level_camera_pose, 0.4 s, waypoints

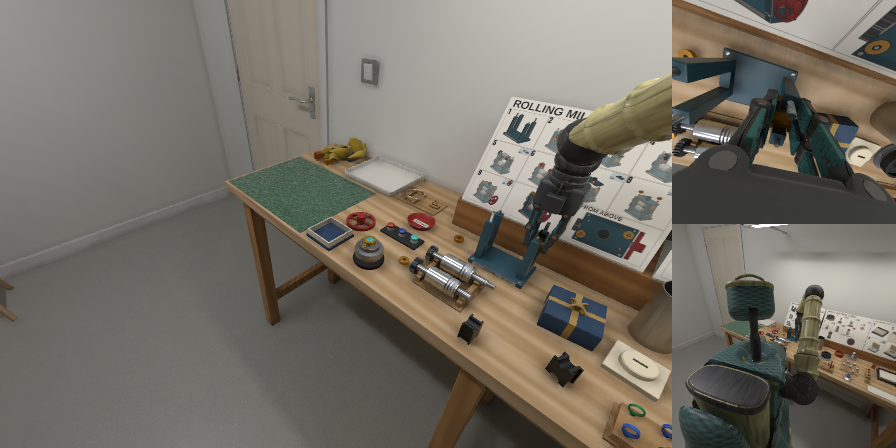R 469 446 569, 0 100 -1, 69 -1 -73, 26. Base. Head 32 35. Camera 568, 0 58 81, 100 0 0
R617612392500600499569499427026 B500500500 E500500

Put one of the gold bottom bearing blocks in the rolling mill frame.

R618622392500600500569500427015
